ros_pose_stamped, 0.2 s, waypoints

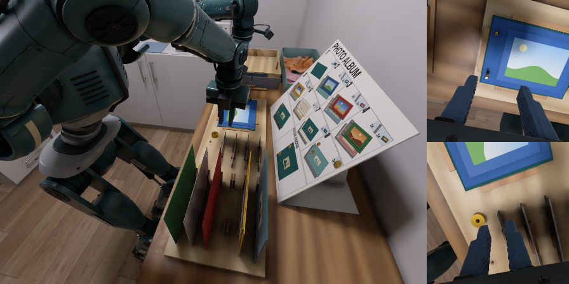R 413 80 935, -3 5 -100, 99 -10 -4, 19. L 428 293 986, 0 0 -100, 1 -100 0, 50. Base. Camera 476 -388 1316, -15 69 -71, 98 20 -2
right_pose: {position: {x: 0.4131, y: 0.0803, z: 0.9350}, orientation: {x: -0.743, y: -0.669, z: -0.005, w: 0.029}}
right_gripper: {position: 0.0190}
left_pose: {position: {x: 0.4283, y: 0.2933, z: 0.9863}, orientation: {x: -1.000, y: -0.003, z: 0.000, w: 0.002}}
left_gripper: {position: 0.0496}
base: {forward: 0.0000, left: 0.0000, turn_left: 0.000}

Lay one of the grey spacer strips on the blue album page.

right_pose: {position: {x: 0.4118, y: 0.0776, z: 0.9230}, orientation: {x: -0.709, y: -0.705, z: -0.001, w: 0.003}}
left_pose: {position: {x: 0.4284, y: 0.2932, z: 0.9862}, orientation: {x: -1.000, y: -0.003, z: 0.000, w: 0.002}}
base: {forward: 0.0002, left: -0.0001, turn_left: 0.000}
